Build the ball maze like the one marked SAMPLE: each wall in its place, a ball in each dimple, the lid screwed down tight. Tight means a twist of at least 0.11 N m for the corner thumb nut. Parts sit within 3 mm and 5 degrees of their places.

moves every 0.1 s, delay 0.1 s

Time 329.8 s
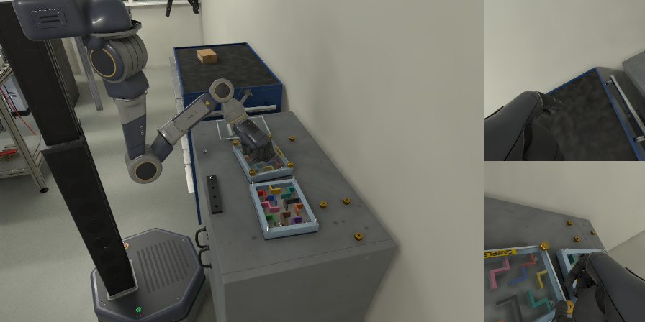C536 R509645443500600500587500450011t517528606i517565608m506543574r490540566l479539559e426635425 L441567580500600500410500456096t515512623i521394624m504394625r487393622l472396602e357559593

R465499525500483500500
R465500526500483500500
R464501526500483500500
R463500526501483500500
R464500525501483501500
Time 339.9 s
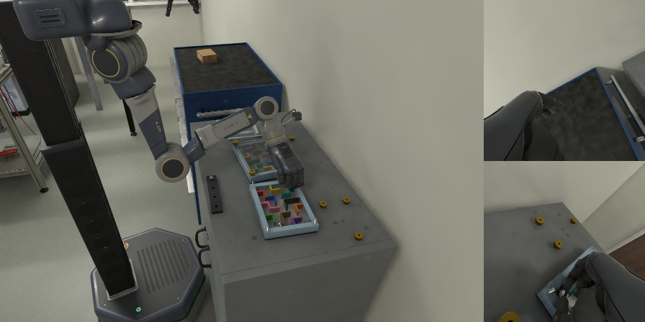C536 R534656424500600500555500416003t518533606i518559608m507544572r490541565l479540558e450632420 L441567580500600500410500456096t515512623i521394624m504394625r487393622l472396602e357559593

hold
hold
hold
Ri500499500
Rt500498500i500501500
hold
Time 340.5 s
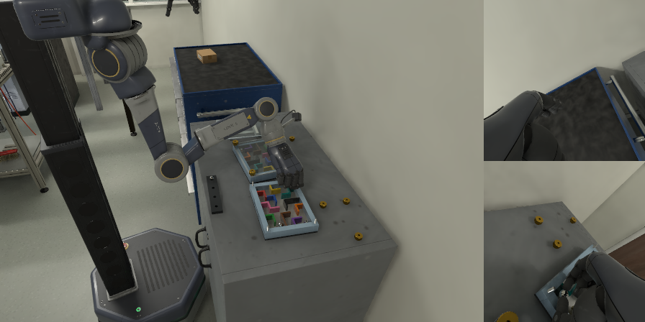C536 R534656424500600500555500416004t518533606i518559608m507544572r490541565l479540558e449632420 L441567580500600500410500456096t515512623i521394624m504394625r487393622l472396602e357559593

Rt500499500i500501500
Rt500499500i500504500m500500501l500500501
Rt500498501i499505500r500500501
Rm500500502
Rl500499501
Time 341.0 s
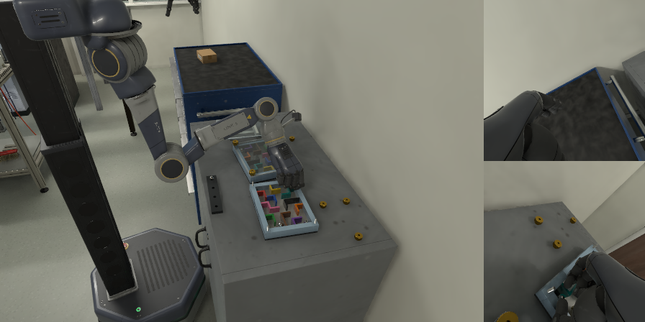C536 R534656424500600500555500416008t518530606i518564608m507544573r490541565l479540559e450632420 L441567580500600500410500456096t515512623i521394624m504394625r487393622l472396602e357559593

hold
hold
hold
hold
hold
Re499502509
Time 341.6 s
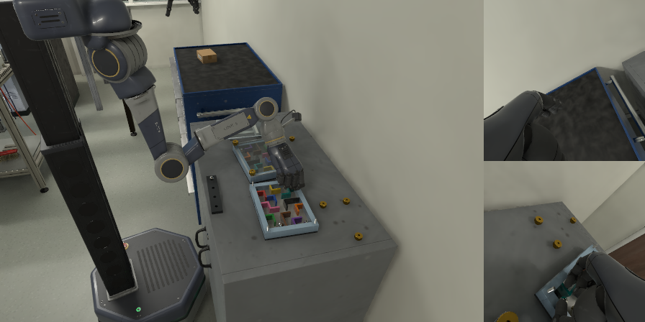C536 R534656424500600500555500416010t518529607i517565608m507544574r490541566l479539560e449632420 L441567580500600500410500456096t515512623i521394624m504394625r487393622l472396602e357559593

Re498502514
R500500500e498502513
Re498501512
R499500499e497501512
R499499499e498500511
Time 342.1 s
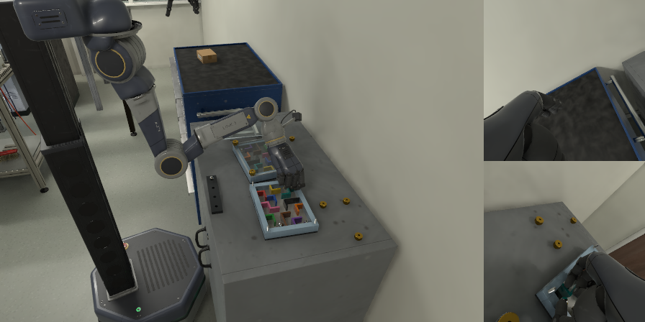C536 R534656424500600500555500416010t518529607i517565608m507544574r490541566l479539560e448633427 L441567580500600500410500456096t515512623i521394624m504394625r487393622l472396602e357559593

R499495499
R500491499
R500487500
R497486500500499500500
R488487502500493500500
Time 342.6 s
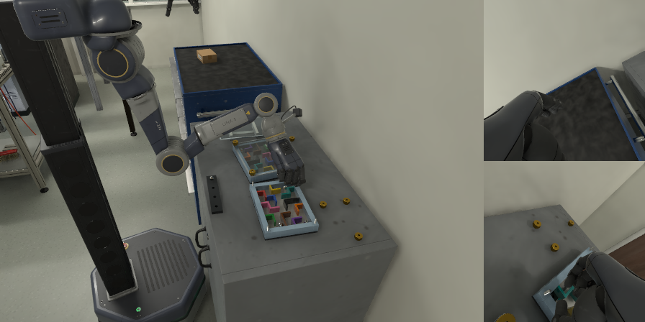C536 R534651424500600500555500417010t518529607i517565608m507544574r490541566l479539560e449632429 L441567580500600500410500456096t515512623i521394624m504394625r487393622l472396602e357559593

R479490503500487500500
R473495504500485500500
R472498505501484500500
R471499505501484500500
R471500505500484500500
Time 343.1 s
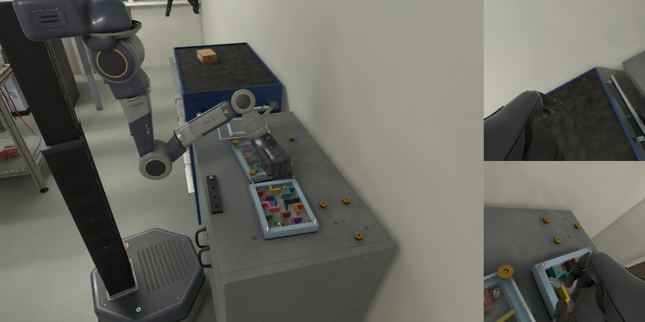C536 R520648427500600500576500435010t518529607i517565608m507544574r490541566l479539560e433635427 L441567580500600500410500456096t515512623i521394624m504394625r487393622l472396602e357559593

R472500505500484500500
R472500504500483501500
R472500504500483501500
R472499504500484500500
R472499504500484500500
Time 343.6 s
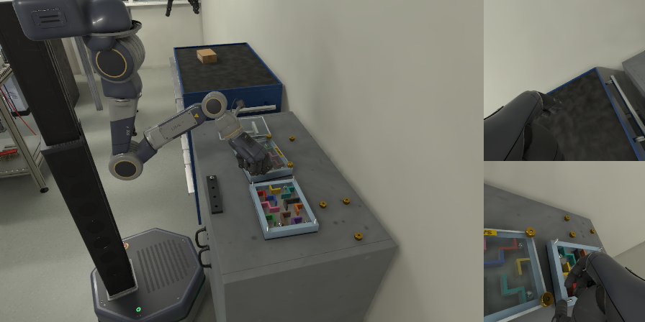C536 R505648430500600500592500462010t518529607i517565608m507544574r490541566l479539560e413634427 L441567580500600500410500456096t515512623i521394624m504394625r487393622l472396602e357559593

R472500505501484500500
R472500505501484500500
R472500504500484500500
R473500504500484500500
R473501503500484501500
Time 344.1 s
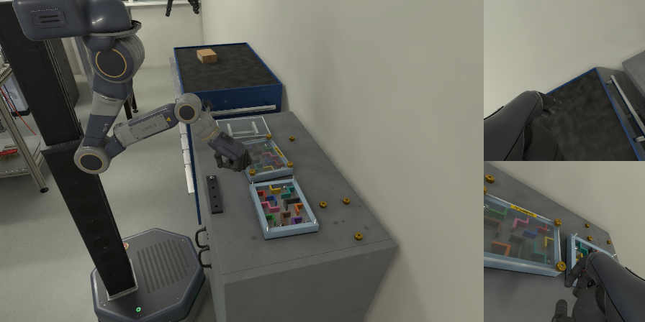C536 R490648433500600500600500492010t518529607i517565608m507544574r490541566l479539560e392626426 L441567580500600500410500456096t515512623i521394624m504394625r487393622l472396602e357559593

R472503504500484501500
R473505505501484500500
R477512504501487500500
R482518502500490500500
R490519500
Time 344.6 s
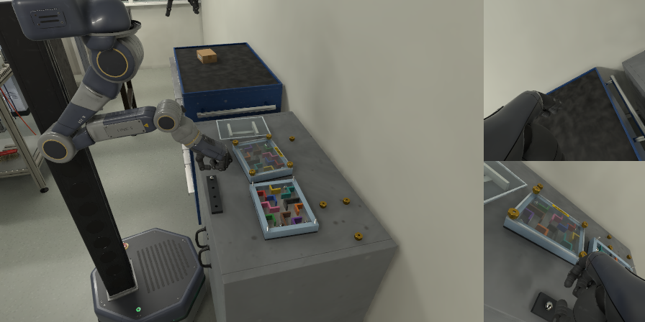C536 R478652435500600500599500517010t518529607i517565608m507544574r490541566l479539560e378617424 L441567580500600500410500456096t515512623i521394624m504394625r487393622l472396602e358559593

R497516499
hold
hold
R499500499
hold
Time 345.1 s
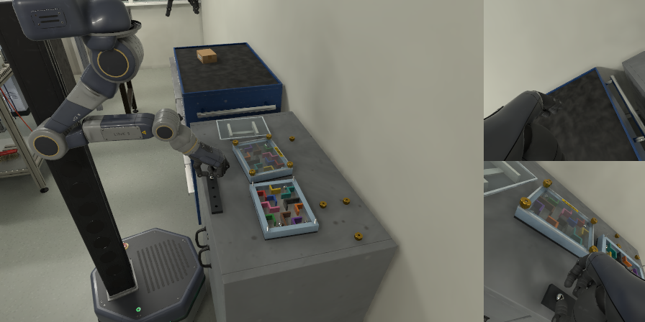C536 R476657436499600500598501519010t518529607i517565608m507544574r490541566l479539560e375613422 L441567580500600500410500456096t515512623i521394624m504394625r487393622l472396602e357559593

hold
R499502498t500499500i500501500
R499504498501499500500t500498500
R499505498
R499506497i500501500
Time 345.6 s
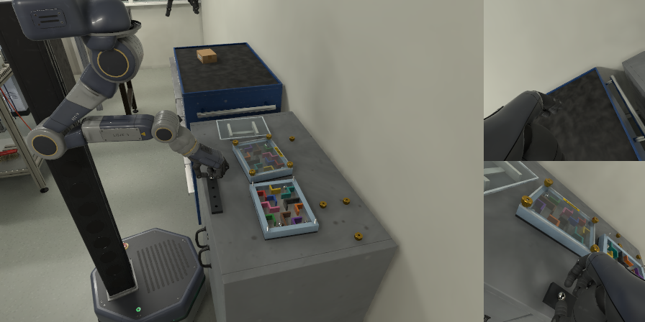C536 R476658435499600500598500520011t518528607i517566608m507544574r490541566l479539560e374612422 L441567580500600500410500456096t515512623i521394624m504394625r487393622l472396602e357559593

R499506497
R499505498
R499503498
hold
hold
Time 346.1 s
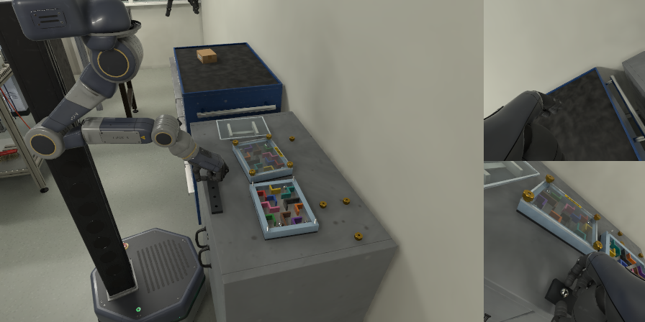C536 R475661435500600500598500520012t518527607i517567608m507544574r490541566l479539560e374612422 L441567580500600500410500456096t515512623i521394624m504394625r487393622l472396602e357559593

hold
R500500500500500499500
R500501501
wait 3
Rt500502499i500499499
Rt500506498i501495498m500500499r500500499l500501499
Rt501512495i502489495m500500497r500500497l501501498
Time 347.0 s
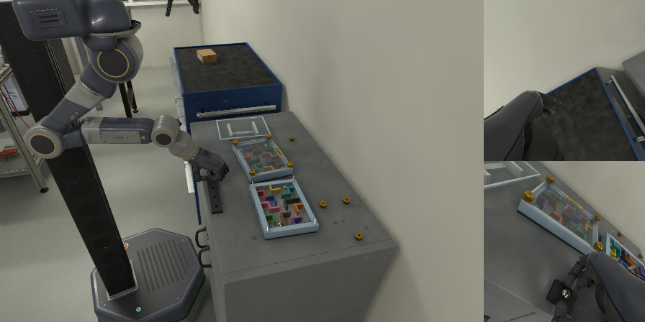C536 R476661435500600500598500520011t518528606i518566607m507544574r490541566l479539560e373611422 L441567580500600500410500456096t515512623i521394624m504394625r487393622l472396602e357559593

R500500499t501517492i503485492l501500497
Rt499497501i499501501m500500501r500500501l500500501
Rt500501500i500497500m499500500r500500501l500500501
Rt501506498i501493498m500500497r500501498l500501498
Rt501508497i501492497m500500497r500500497
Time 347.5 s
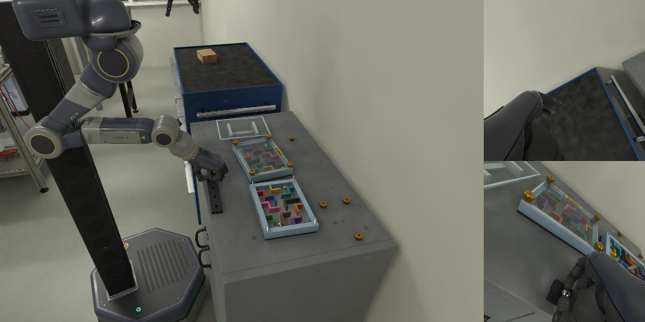C536 R476661435500600500598500520003t518534605i518560606m506543573r490541565l479539559e373612422 L441567580500600500410500456096t515512623i521394624m504394625r487393622l472396602e357559593

Rt501508496m500500497r500500497
Rt500509496i501491497m500500497r500500497l500500498
Rt500507497i501492497m500500497l500500498
Rt500505498i501494498m500500497r500500497l500501498
Rt500504498i501496498m500500497r500501497l500501498
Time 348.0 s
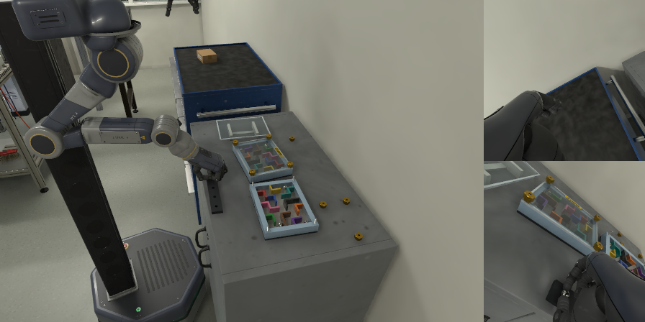C536 R476661435500600500598500520001t518535605i518559607m506544567r490541560l479540554e373612422 L441567580500600500410500456096t515512623i521394624m504394625r487393622l472396602e357559593

Rt500502499i501497499m500500497l500501498
Rt500501499i500498499m500501498
R500499499t500499500i500499500m500501501r499500501l500500501
R500495498m500500503r499500502l500499502
R500494498t500499501i500499500m500499504r500499503l501499503
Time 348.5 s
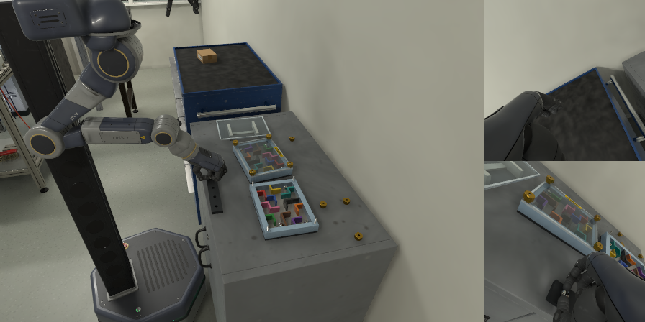C536 R476661435500600500598500520002t518534605i518559607m506544564r490542557l478541552e373612422 L441567580500600500410500456096t515512623i521394624m504394625r487393622l472396602e357559593

Rt500500501m500499504r500499504l501499503
Rm500500504
Ri500502500m500500503r500500503l500499502
Ri500502501m500500502r500500502
Rt500499500i500503501m500500502r500500502l500500502
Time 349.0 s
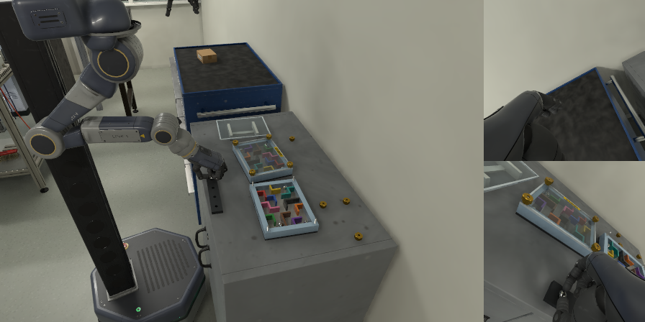C536 R476659435500600500598500520002t518534606i518559607m506543570r490541562l479540556e373612422 L441567580500600500410500456096t515512623i521394624m504394625r487393622l472396602e357559593

Rt500494501i499506500m500500502r500500502l500500502
Rm500500503r500500502
Rr500500502l500500501
Rt500499499l500500501
hold
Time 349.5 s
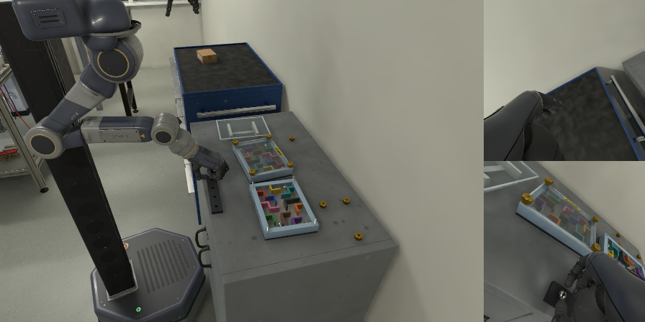C536 R476659435500600500598500520011t518528607i517566608m506543574r490541566l479539559e373612422 L441567580500600500410500456096t515512623i521394624m504394625r487393622l472396602e357559593

R500502499
R500504498
R500505498
R500503498499500500500
hold
R499500499
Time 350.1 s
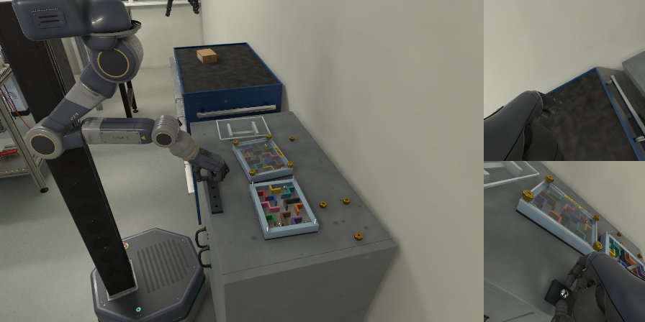C536 R476661435500600499598500520011t518528606i517566608m506543574r490541566l479539560e374612422 L441567580500600500410500456096t515512623i521394624m504394625r487393622l472396602e357559593

hold
hold
hold
R498500499
hold
hold
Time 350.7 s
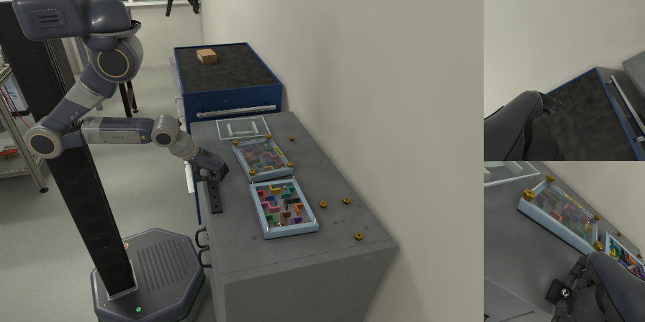C536 R475661435500600499598500520011t518528606i517566608m506543574r490541566l479539560e373611422 L441567580500600500410500456096t515512623i521394624m504394625r487393622l472396602e357559593

hold
R499501499t500504500i501496500
Rt500504499i501496499r500500499
Rt500503500i500497500r500499500
Rt500504498i500496498m500500499r500500499l500500499
Rt501509496i502491496m500500497r500500497l500500497
Rt500499500i500499500m500500501r500501500l501500500
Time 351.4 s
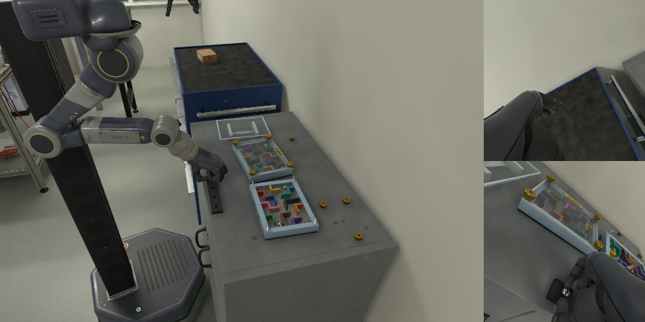C536 R475661435500600499598500520005t518533606i518562607m507543574r490540566l479539559e373611422 L441567580500600500410500456096t515512623i521394624m504394625r487393622l472396602e357559593

Rt500502499i500496499m500500499r500500499l501500499
Rt501508496i501491496m500500497r500501497l500500498
Rt501510495i502490495m500500497r500500497l500500497
Rt501510496i502490496m500500497r500500497
Rt500508497i501492497m500500497r500500497l501501498
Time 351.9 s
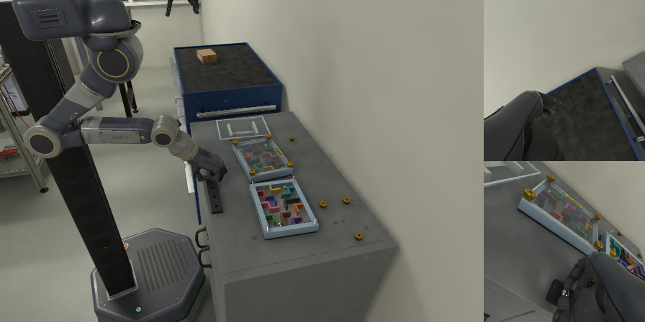C536 R475661435500600499598500520001t518535605i518558606m507543570r490541562l479540556e373611422 L441567580500600500410500456096t515512623i521394624m504394625r487393622l472396602e357559593

Rt500506498i501494497m500500497l501501498
Rt500504499i501495498m500500497r500501497l500501498
R500500499t500502500i500498499m500500497r500501497l500500498
R500497499t500501500m500501498r500501498l500501498
R499494499t500501500i500499500m500501500r500501500l500501500
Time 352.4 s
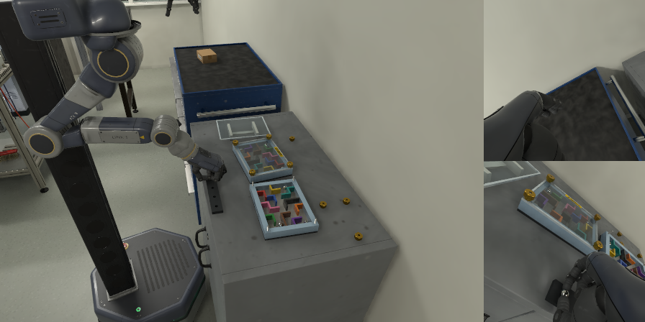C536 R475661435500600499598500520001t518535606i519558607m507543566r490542558l479541553e373611422 L441567580500600500410500456096t515512623i521394624m504394625r487393622l472396602e357559593

R499495499t500500499i500499500m500500502r500500502l500500502
Rm500500503r500499503l500499503
Rt500499500m500500504r500499504l500499503
Ri500500499m500500504l500499503
R500499499r500500503
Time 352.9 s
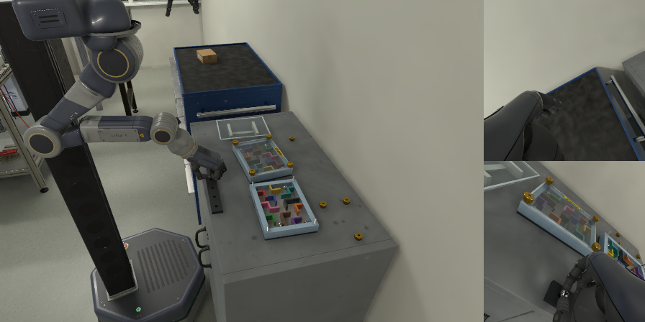C536 R475659435500600499598500520003t518534606i518559608m507544568r490541561l478540555e373611422 L441567580500600500410500456096t515512623i521394624m504394625r487393622l472396602e357559593

R500497499t500501500
R500494499i500501501m500500502r500500502l500500502
R500490499r500500502
R500487499m500500502
R502486497501499500500m499500502r500499502l501499501
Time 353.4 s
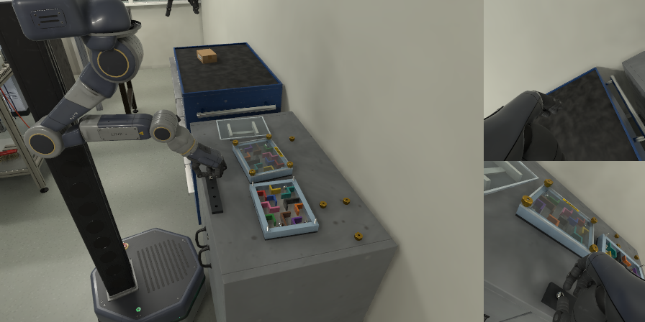C536 R475656435500600499598500520003t518534606i518560608m507543572r490541565l478540558e373612422 L441567580500600500410500456096t515512623i521394624m504394625r487393622l472396602e357559593

R505487494500496500500e511511500
R512489488500492500500e521520498
R517491484500490501500m500500501
R521494483500488501500
R522498483500487500500
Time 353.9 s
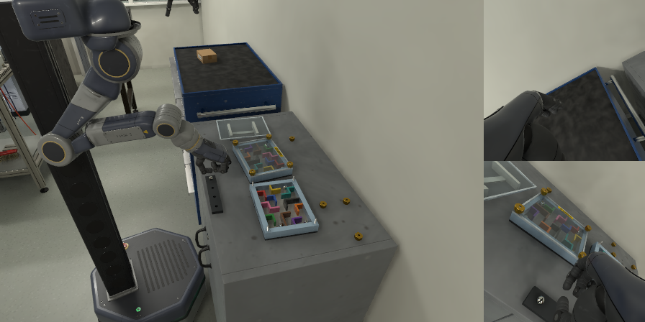C536 R481650430500600499595500532003t518534606i518560608m506543574r490540566l479539559e386623421 L441567580500600500410500456096t515512623i521394624m504394625r487393622l472396602e358559593

R522499484501486500500
R521499485501487500500
R521499487500487500500
R520500489500487500500
R520500491500487500500
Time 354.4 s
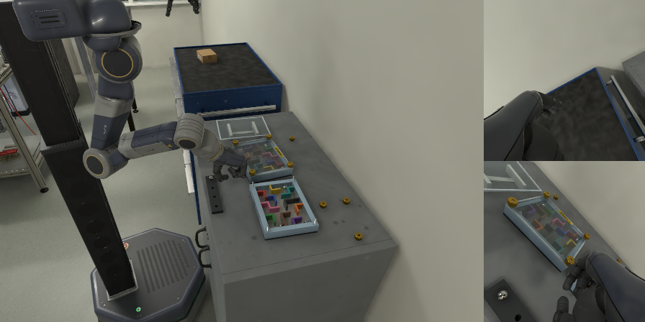C536 R492649423500600500585500553003t518534606i518560608m506543574r490540566l479539559e407632425 L441567580500600500410500456096t515512623i521394624m504394625r487393622l472396602e358559593

R521500492500486500500
R521500493500486500500
R521500495500487500500
R520500497499487500500
R518500498499487500500
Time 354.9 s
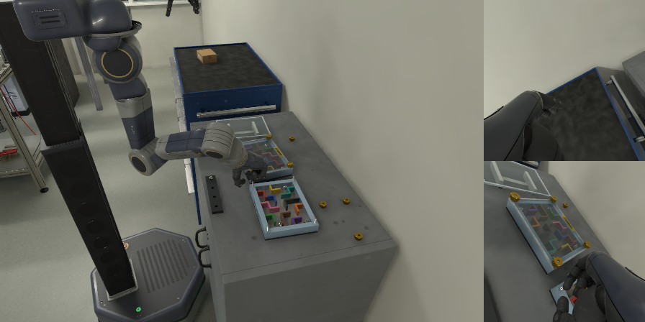C536 R504650419500600501568499573003t518534606i518560608m506543574r490540566l479539559e434635433 L441567580500600500410500456096t515512623i521394624m504394625r487393622l472396602e357559593

R517502499500488500500
R515504500500489500500
R509507499
R502509499500498500500
R499506499
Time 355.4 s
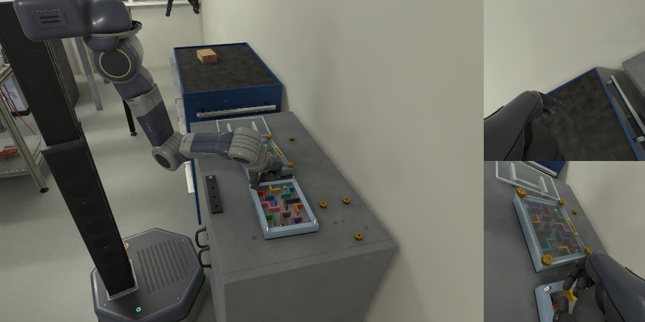C536 R513652419500600500552500585003t518534606i518560608m506543574r490540566l479539559e448632435 L442567580500600500410500456096t515512623i521394624m504394625r487393622l472396602e357559593

hold
hold
hold
R500498499t500496500i499504499
R500496499t500493500i499507499
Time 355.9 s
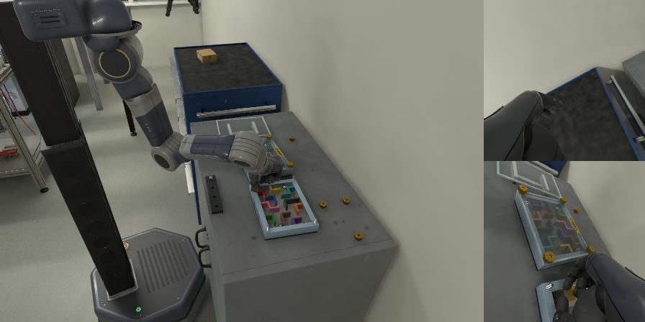C536 R513653419500600500552500586003t518534606i518560608m506543574r490540566l479539559e447633435 L441567580500600500410500456096t515512623i521394624m504394625r487393622l472396602e357559593

R499493499i499506500
R497492499500501500500
R488493500500507500500
R478495502500513500500
R473497503500516500500
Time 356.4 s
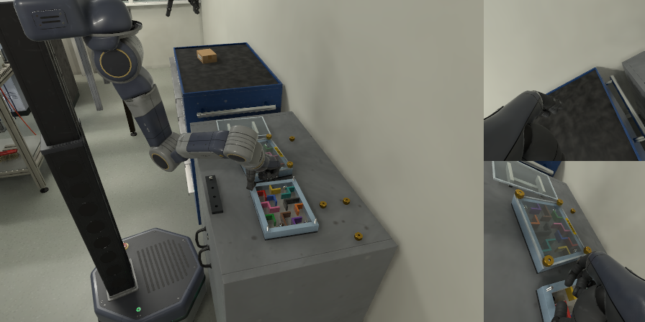C536 R510650419500600500558500582013t518527606i517567608m506543574r490540566l479539559e446633435 L442567580500600500410500456096t515512623i521394624m504394625r487393622l472396602e357559593

R473499504500517500500
R474500505500517500500
R474500506500517500500
R474500509501516500500
R473499511501516500500
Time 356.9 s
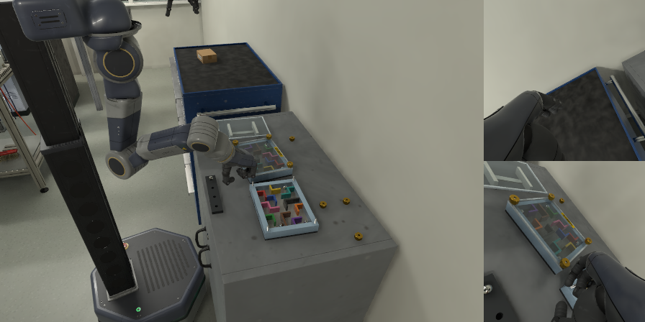C536 R494649423499600500582501557013t518527606i517567608m506543574r490540566l479539559e410633425 L441567580500600500410500456096t515512623i521394624m504394625r487393622l472396602e357559593

R472499512500517500500
R472501514500517500500
R472503517500516500500
R474505517500516499500
R479510514501513499500
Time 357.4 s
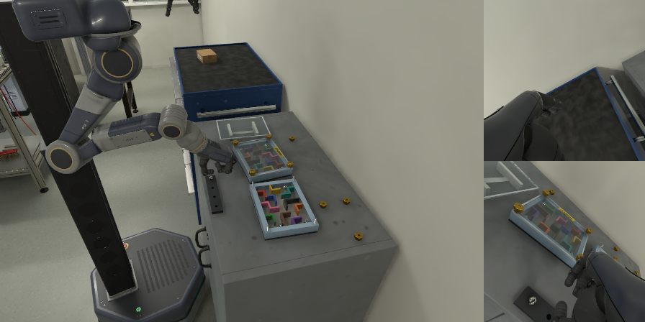C536 R480650431499600499595501532013t518527606i517567608m506543574r490540566l479539559e385621418 L441567580500600500410500456096t515512623i521394624m504394625r487393622l472396602e358559593

R485515510501509500500
R493515505500505500500
R498512501
R500511499
R501510498
